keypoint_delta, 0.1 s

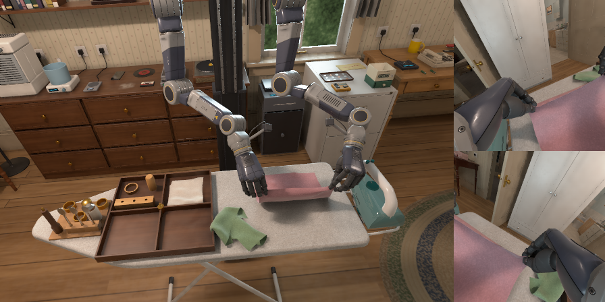R 83 664 589, 26 95 -18, 16 -23 -96, 0, tips 16 42 124, 23 50 126, 4 46 125, -13 47 121, -28 49 109. L 316 667 608, -42 88 -22, 0 24 97, 0, tips 14 -44 125, 23 -51 126, 4 -52 126, -13 -47 121, -27 -49 110. Base. Camera 1649, -3 64 77, 100 5 0

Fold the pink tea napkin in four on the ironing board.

R498501504499500497499499497t501518492i497488494m501495498r500500500l500501500 L501498503501500499501500499t503478492i497511496m501506497r500500500l500500500
